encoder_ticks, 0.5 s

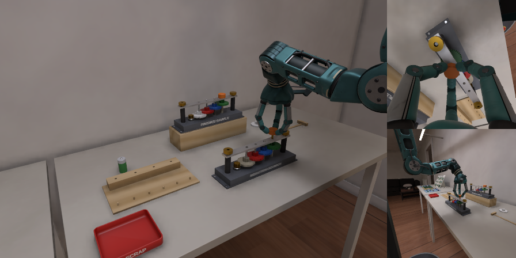R joints -11 -1 104 -36 -86 -116, 407 -3 924, 0 0 -100, -56 83 0, 21, tips 0 -17 151, 15 9 151, -18 11 151. Torso joints 835. Base. Camera -151 546 1257, 83 -39 -40, -44 -90 -3
1925,2040,3233,1635,1065,724,21,0,-17,151,15,9,151,-18,11,151,835,0,0,2048

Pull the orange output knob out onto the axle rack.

1923,2043,3263,1635,1040,707,6,0,8,135,-20,-9,124,19,-9,122,835,0,0,2048
